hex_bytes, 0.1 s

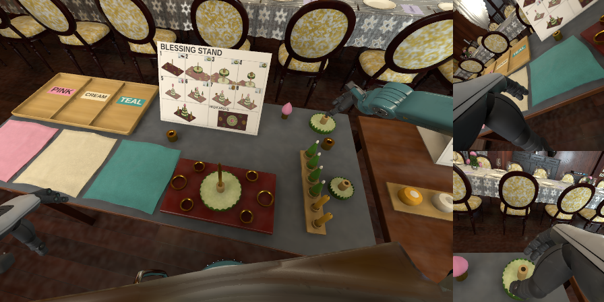R 386 477 522, -39 87 32, 64 0 77, 52, tips 15 13 125, 21 80 126, 4 80 125. L -409 465 118, 0 100 0, 14 0 -99, 96, tips 15 12 123, 21 -106 124, 4 -106 125. Base. Head -8 55. Camera 609, 0 82 57, 100 0 0

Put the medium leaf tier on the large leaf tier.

7C28668837F97FB81C762800800800800800800800800800800800800800800800000800800800800800800800800800800800800800800
